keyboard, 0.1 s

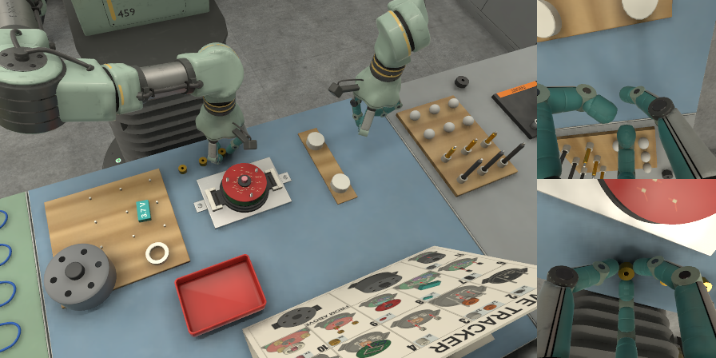R -46 707 489, 0 100 0, -97 0 -23, 18, tips 0 -18 146, 16 8 146, -13 8 146. L 258 641 534, 1 100 0, -69 1 72, 9, tips 0 0 147, 16 -10 108, -16 -10 109. Base. Camera 721, 7 86 51, 100 -8 0

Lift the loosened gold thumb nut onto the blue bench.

R> r1 s1 z3
